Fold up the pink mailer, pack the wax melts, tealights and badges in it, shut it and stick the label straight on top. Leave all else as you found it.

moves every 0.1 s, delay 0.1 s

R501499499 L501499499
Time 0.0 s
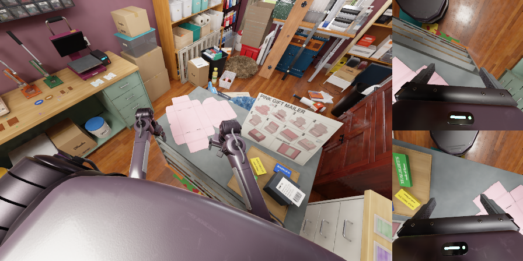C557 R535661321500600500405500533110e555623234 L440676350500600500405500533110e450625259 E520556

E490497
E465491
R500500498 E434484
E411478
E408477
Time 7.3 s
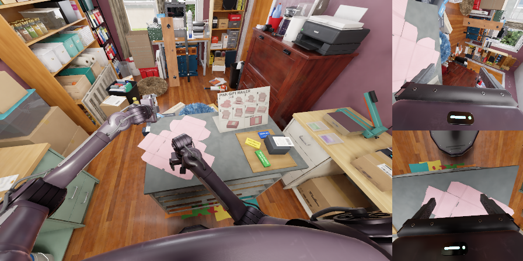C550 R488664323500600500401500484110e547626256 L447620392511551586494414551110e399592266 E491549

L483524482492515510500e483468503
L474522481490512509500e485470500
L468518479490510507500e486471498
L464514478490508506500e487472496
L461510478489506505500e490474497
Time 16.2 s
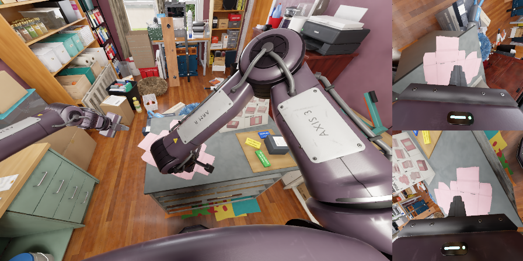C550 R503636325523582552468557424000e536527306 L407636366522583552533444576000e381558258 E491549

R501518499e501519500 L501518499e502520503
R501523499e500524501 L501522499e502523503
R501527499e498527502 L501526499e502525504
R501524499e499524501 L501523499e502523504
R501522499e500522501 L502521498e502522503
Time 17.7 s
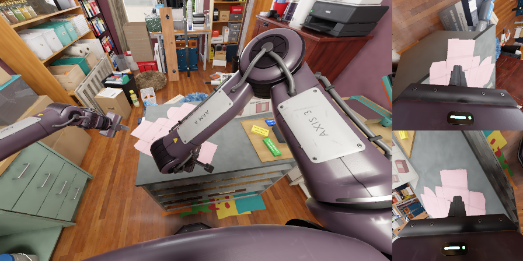C550 R503636325522583552468556424000e536526306 L407636366522583552533444576000e382557258 E491549

hold
hold
R502500499
hold
R501506499 L502506499
R501520499499500501500 L502520499
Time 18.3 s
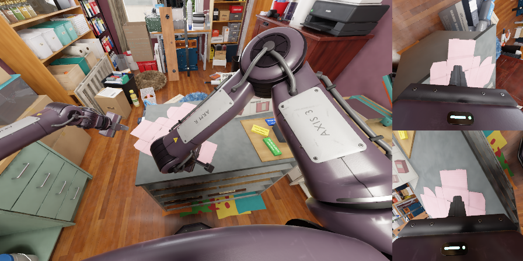C550 R503635325523582552468557424000e536527306 L407636366522583552533444576000e381558258 E491549

R502531499 L502531499
R502534500e490523504 L502533499499500501500
R501534500500500501500e490523503 L502533499
R501533500499500501500e499530506 L502533499
R502529499e505532507 L502529498
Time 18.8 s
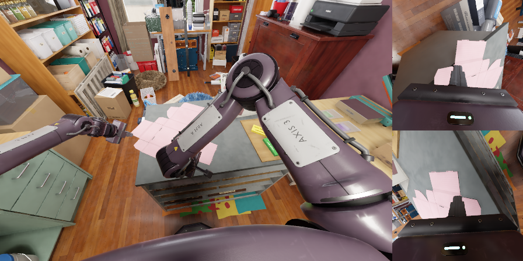C550 R503652325522583551467555424000e532538308 L407652366522583551533445577000e384564261 E491549

R502521499 L502520498
R501513499 L502512498
R499509499e501512501 L502508498500499500500
R500506499e502512502 L502506498
R500505499
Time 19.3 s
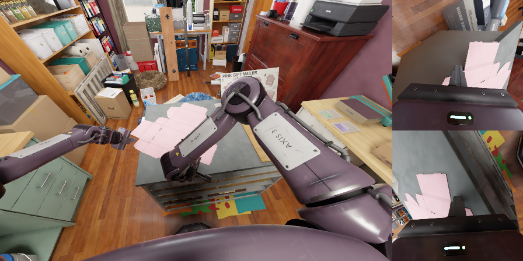C550 R503663326522584550467555423000e533549310 L408663366522583551533445577000e387569264 E491549

hold
hold
hold
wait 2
L501498500
hold
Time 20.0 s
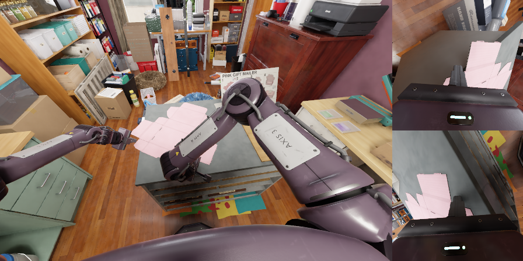C550 R503662326522583551467555424000e533550311 L408663367521583551532445577000e387570265 E491549

hold
L501499499
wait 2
R499503499 L502497498
R497500500 L503494497
R492500502 L507495496
R488500503 L511498494
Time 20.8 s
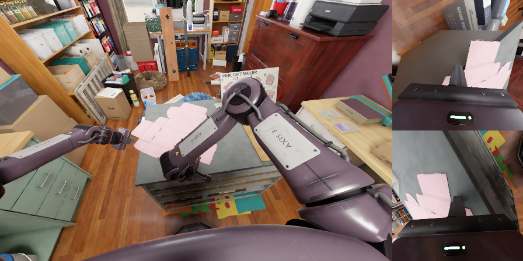C550 R503662326522584550467555423000e533550310 L408662366521583551532445577000e386569263 E491549

R491500502 L508499495
R496499501500499501500 L506499496
R500499500499497502500 L508499492498500500500
R506499499497496504500 L511499485496498500500
R515499496494494505500 L516500473493494501500
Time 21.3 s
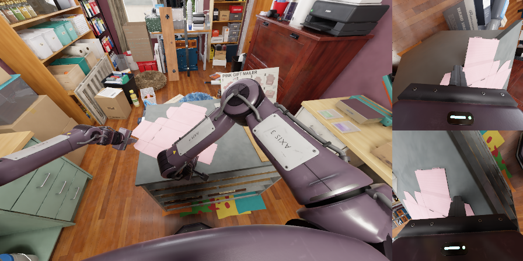C550 R501662326522584549469554422000e533550310 L410661364519584551532446578000e385568262 E491549

R521499494492491505500e546495511 L520500462490492502500
R523499494490489505500e557498509 L523500459489491502500
R523500495490489505500e560500504 L524501459489490502500
R521500496490489504500e558502499 L523501459489491501500
R520500496489489504500e556504495 L523500460488491500500
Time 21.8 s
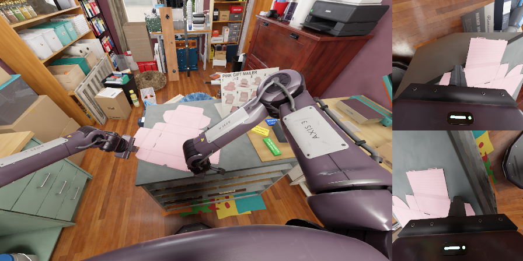C550 R513662324510592538479539410000e557547315 L417662346507592539520461590000e382566258 E491549

R519500495489489503500e550505492 L524501460488490500500
R519500495489489503500e546507489 L526501460489490500500
R519500496489489503500e541508488 L527501460489490499500
R518500497489489503500e534508488 L528501461488490498500
R517500497489489502500e526505489 L529500462488490498500
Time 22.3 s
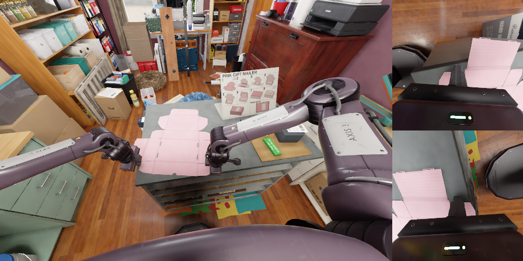C550 R525663323502598519498519402000e584550310 L427662325499598520502480598000e382566259 E491549

R516500497490490501500 L529500463489490498500
R513500498491491501500e512505494 L526500469490492497500
R509500498492493502500e510507495 L522501475492494497500e506504509
R508500498495496501500e506505497 L510500485495496499500
R503499499499499500500 L504499494498498499500
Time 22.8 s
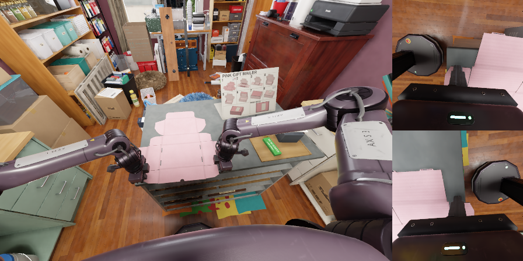C550 R534663322499600501515501401000e594552305 L440662307499600502485498599000e386568264 E491549

hold
hold
L499500499
hold
R500500499
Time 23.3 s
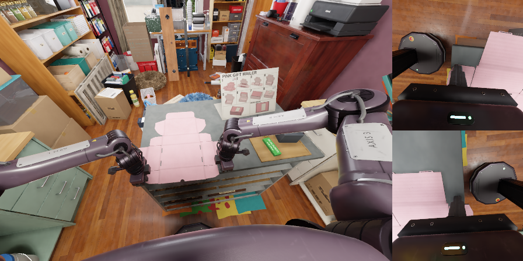C550 R534663322499600500516500401000e595553305 L440663306500600500483500599000e386568264 E491549

R499500500
hold
hold
hold
R503493498500503500500 L493481501500501500500e496487499
R505487498500505500500 L485468504500503500500e493473497
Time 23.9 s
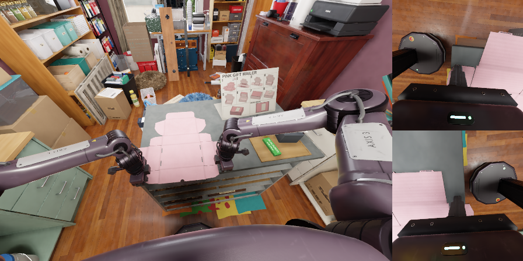C550 R534663322499600500516500401000e594553305 L440662306500600500484500599000e386568264 E491549

R504490499 L483486507500504500500e496479499
R502498499500501500500 L484512509500503500500e501494503
R500506499 L491519507e503505504
R499510500 L498515503
R499511499 L501511500
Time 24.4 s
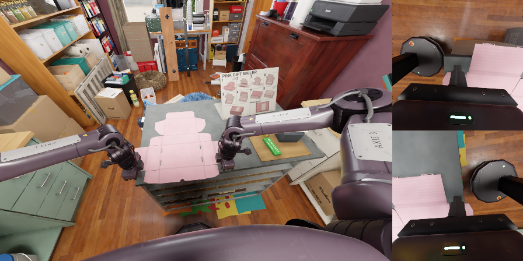C550 R535662322499600500511500401000e596552304 L433662310500600500488500599000e384562263 E491549

R500508498 L502507498
R500504498 L502503498
hold
hold
R499502498 L502500499
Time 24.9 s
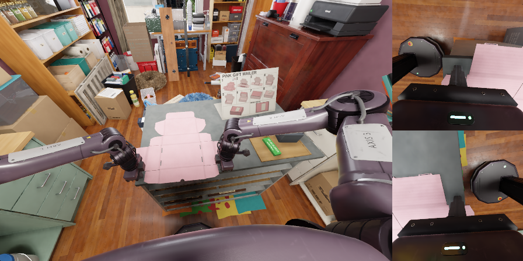C550 R535664322500600500511500401000e595553305 L433664310500600500488500599000e385563264 E491549

R497501498 L505499500
R492501497 L510499500500501500500
R487501497 L511500500
R490501498 L507499500
R492500498 L506498499
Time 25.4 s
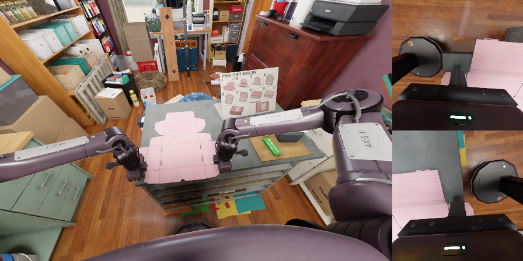C550 R533663322501600500511500401000e593553306 L435663310499600500489500599000e386563266 E491549

R494500499500499502500 L508498497500499498500
R496499499500497502500 L511498494501498498500
R499499500500496503500 L514498491501497498500
R500499501500496503500 L516498489500497498500
R499499500 L514498493501498498500
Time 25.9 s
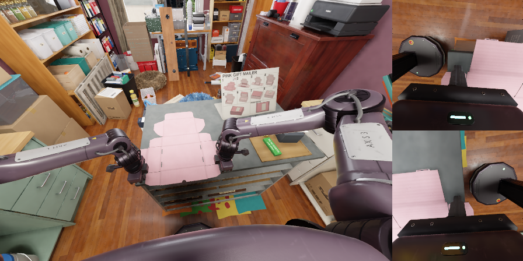C550 R535663322501600500515500401000e594553306 L438663307498600500485500599000e387564266 E491549

L510498498501499497500
hold
hold
R502497500 L500497497
R507494503e508494495 L496495492501501498500
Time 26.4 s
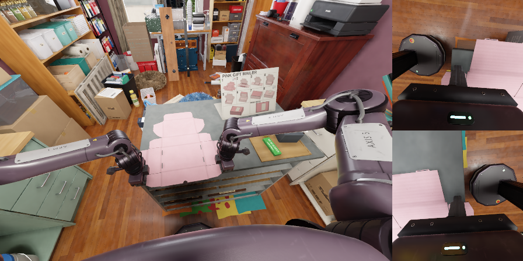C550 R536663322501600500516500401000e594553305 L439663306499600500483500599000e386564266 E491549

R496486511500500502500 L498496480505500500500
R477481520500500503500 L505499471509500501500
R465487524499500503500 L509500468510500501500
R462497526499499503500 L514500471511500501500e496503490
R461502527500499503500 L522502480512500502500
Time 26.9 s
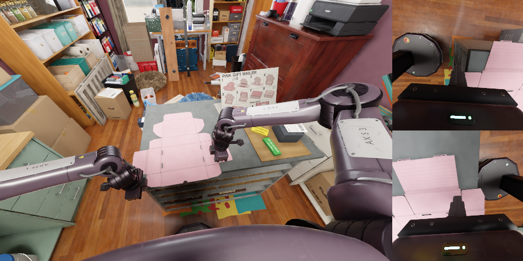C550 R526657332496600499517499401000e590550308 L441662293498599513484487598000e381564257 E491549

R462503527500500503500 L530503490512499502500
R463503526500500503500e460505511 L534504496511500502500
R462502526500500503500 L535505500511500502500
R461502525500500503500 L534505504511500502500
R464503523 L534505507511500502500e539525533
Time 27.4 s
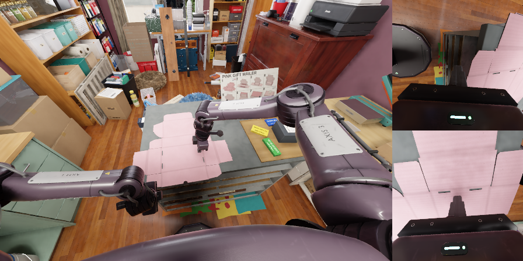C550 R504660347491600498517499402000e568554314 L458665290494594535484465592000e389572266 E491549

R479506514501500501500 L534505510511500502500e543525530
R494510504501500501500 L531505512510500502500e540523521
R502510500 L519504515507500501500e521508511
R503510498 L505502517e501493504
L499494512
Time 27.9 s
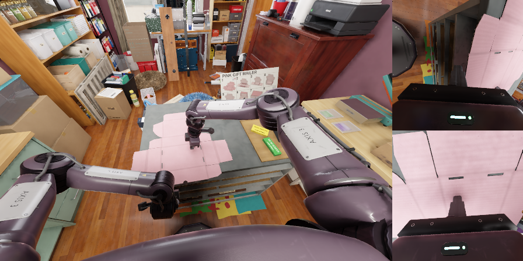C550 R495662353489599498517500402000e556558315 L471667298491586550485450585000e408583280 E491549

L500486506
L502480506498500499500e502486507
L503476510496500499500e504473512
L503474516495500499500e501464513
L503474521495500499500e499459512
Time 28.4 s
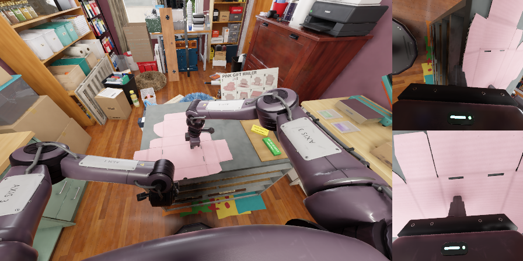C550 R496663354489599499517501402000e556559316 L471659302492589545485454588000e409576284 E491549

L502477526494500498500e498458507
R501509495 L501482530492500498500e497463503
L499489531491500498500e495476500
L498496531492500498500
L497502529493500498500
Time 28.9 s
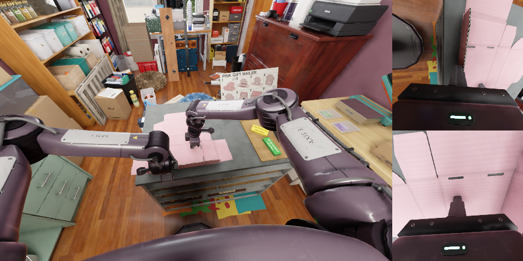C550 R495662354489599499517501402000e556558315 L471650316494595531483468593000e407557287 E491549

L496507526493500498500
L497512522494500499500
L497515518496500499500
L498515512
L498515508500500500500
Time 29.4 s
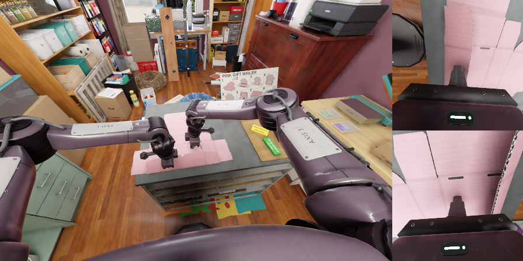C550 R495662354489599499517501401000e556558315 L469655327497598520483479596000e408558287 E491549

L499515507
L499516506
hold
R501509495 L499513504
hold
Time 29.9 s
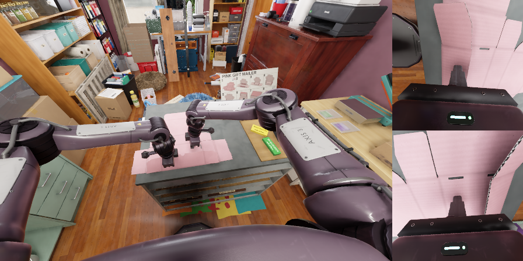C550 R495663355489599500517502401000e556559316 L469657330496598521483478596000e409560289 E491549

hold
hold
hold
hold
hold
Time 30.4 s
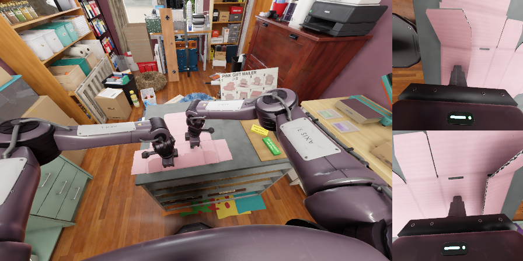C550 R495662355489599500517502402000e556559316 L469657330496598521483478596000e410560289 E491549

hold
hold
hold
hold
hold
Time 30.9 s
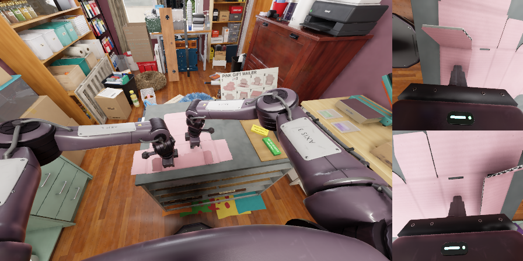C550 R495662354489599499517501401000e556558315 L469658330496598521483479596000e410561288 E491549

hold
hold
L500490489498501493500
L499477478497502486500e461490476
L496479469497502483500e456494467
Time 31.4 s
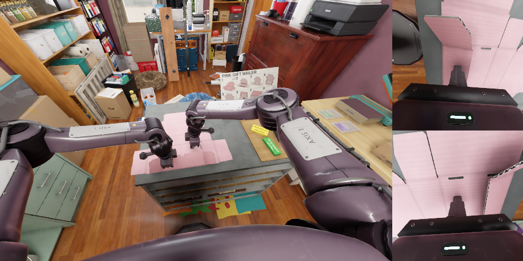C550 R495662353489599499517501402000e556558315 L468655327503598520482481597000e406560285 E491549

L494487466497501483500e457499462
L492497463497502483500
L490504462497502483500
L485509465497502483500
L481512470497502483500
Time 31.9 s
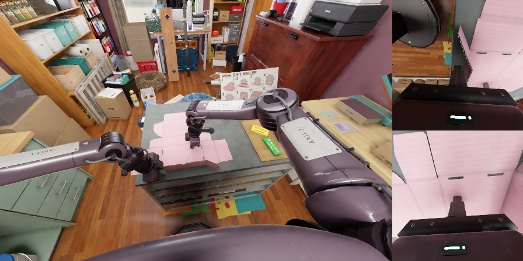C550 R495663354489599499517501402000e556558315 L464652308535593514481492598000e384560263 E491549

L475516480497502484500
L470518491498501485500
L475513507499501490500
L483506520
L487501527
